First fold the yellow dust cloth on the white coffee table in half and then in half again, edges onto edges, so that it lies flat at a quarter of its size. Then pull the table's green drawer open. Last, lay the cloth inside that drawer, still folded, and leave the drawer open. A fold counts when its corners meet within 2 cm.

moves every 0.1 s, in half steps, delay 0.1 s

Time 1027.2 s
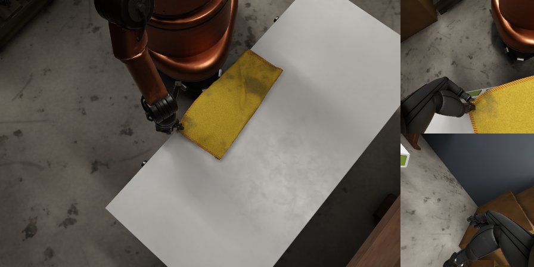C574 R367742419501600500434500425081t513490603i518589604m503590605r489590602e383621453 L475802341560580494579440493000t508466604i514458605m506462553r491464546e456682370

L502500501
hold
hold
L500496500t507478490
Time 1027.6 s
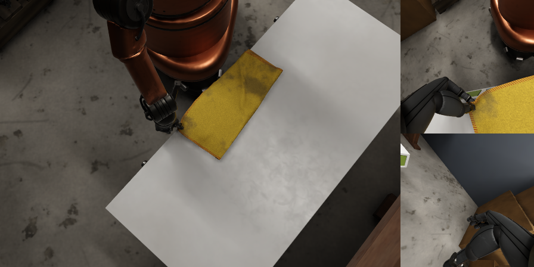C574 R367742419500600500434500425081t513490603i518589604m503590605r489590602e382621453 L475802341561579494579439493000t508466604i514458605m506462553r491464546e456682371

L500494500t506486494i503513494m500500502r500501502
L498492499t505503499i500496499m500501506r500501504
L497492501t505514500i499483500m500500507r500502507
L497494501t505516500i499481500r500500506
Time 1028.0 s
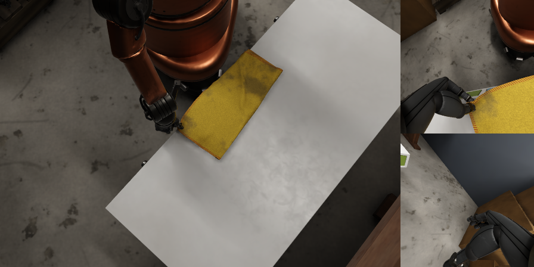C574 R367742419500600500434500425081t513490603i518589604m503590605r489590602e382621453 L475801341561579494579439493000t509468604i514456605m506463557r491465549e455681371

L496496501t502514500i499484500m500500502r500501504
L489498500t500506500i499494500m500500502r500501503
L485498501i500499500m500501502
L476498502
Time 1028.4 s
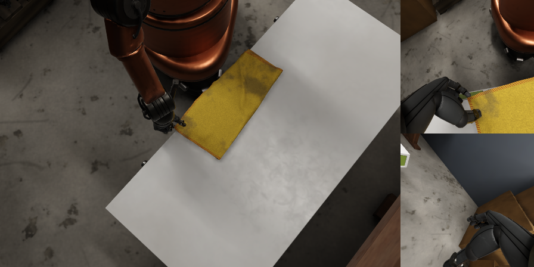C574 R367742419500600500434500425081t513490603i518589604m503590605r489590602e382621453 L473800341561579494579439493019t513482604i513438605m506463560r491466555e455680371

L467496503t500499500i500501500
L463492504
L462482506499498502500
L477460505501494504500
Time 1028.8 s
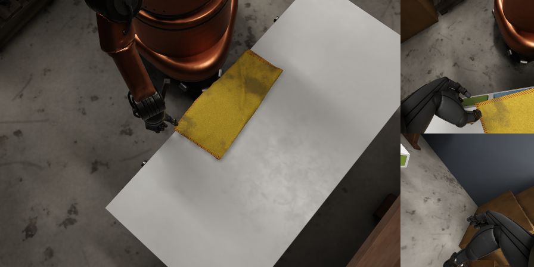C574 R367742419500600500434500425081t513490603i518589604m503590605r489590602e383621453 L467799341561579494579439493018t513482604i513439605m506464562r491466556e450681374

L495438502501490504500
L502430501500488506500
L502434501502488507500
L502460501
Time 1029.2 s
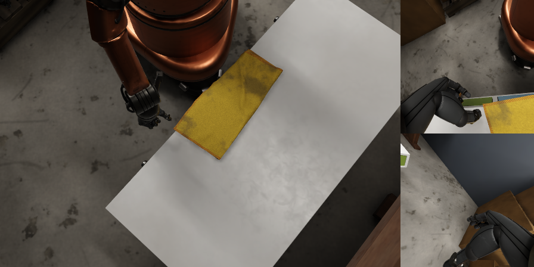C574 R367742419500600500434500425081t513490603i518589604m503590605r489590602e382621453 L464788342558582498582442499018t513482604i513439605m506464562r491466556e449668374

L502486501500496500500
L500500500500498500500
hold
hold
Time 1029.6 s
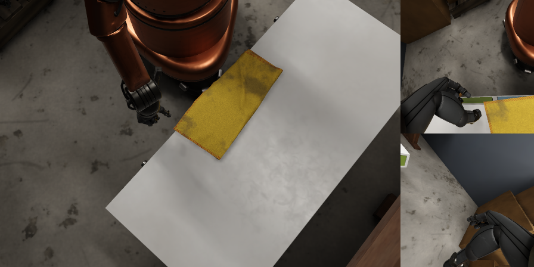C574 R367742419501600500434500425081t513490603i518589604m503590605r489590602e382621453 L464783342556583501583444501018t513482604i513439605m506464562r491466556e449664374

L503500499
L507500498498496499500
L510502495497492501500
L515506493496488501500
